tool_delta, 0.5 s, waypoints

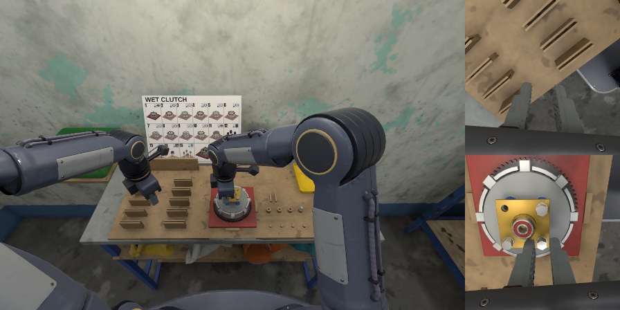R -23 612 393, 0 100 0, 9 0 -100, 16. L -251 559 355, 0 100 0, 71 0 -70, 24. Base. Camera 723, 0 72 70, 100 0 0

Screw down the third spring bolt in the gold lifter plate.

R501503501500500452501 L500500500500500500500 B500500500
